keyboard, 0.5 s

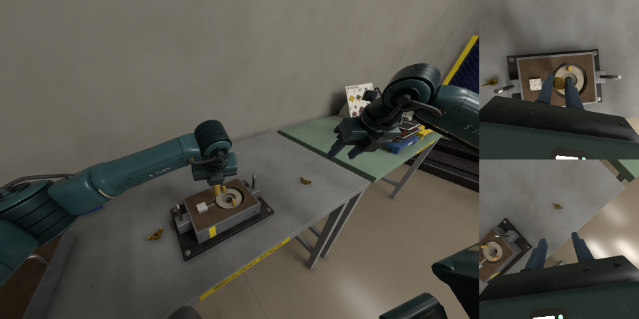R 290 235 387, 0 90 44, 100 1 0, 48. L -74 327 377, -10 89 44, 98 0 22, 23. Base. Camera 477, 0 55 84, 100 0 0

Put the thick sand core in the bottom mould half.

L> d32 f24 w14 e4 x6
